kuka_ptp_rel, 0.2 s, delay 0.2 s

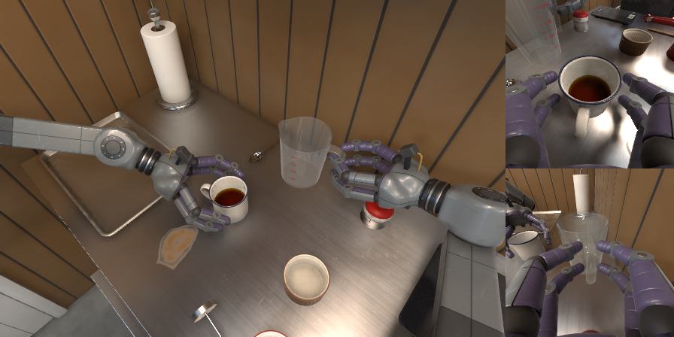R joints 78 31 -111 38 4 76 158, 806 -117 1013, 5 96 -28, 100 -5 0, 22, tips 22 -21 176, 22 20 176, -22 23 176, -22 -19 176. L joints 45 67 -71 110 -72 20 -139, 594 43 944, 43 -75 -50, -86 -50 0, 109, tips 22 64 176, 22 -64 176, -22 -64 176, -22 64 176. Torso joints 662. Camera 365 -278 1517, 45 45 -77, 68 -73 -4

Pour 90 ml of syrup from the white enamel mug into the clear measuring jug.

R: PTP_REL {A1 -0.01, A2 -0.03, A3 -0.01, A4 -0.06, A5 0.01, A6 0.02, A7 0.00}
R: GRIP(2.9)
R: SET_thumb({thumb_x 0.0, thumb_y 9.7, thumb_z -3.9})
R: SET_index({index_x 0.0, index_y -14.5, index_z -6.1})
R: SET_middle({middle_x 0.0, middle_y -13.8, middle_z -5.0})
R: SET_ring({ring_x 0.0, ring_y 14.1, ring_z -5.9})
L: GRIP(109.1)
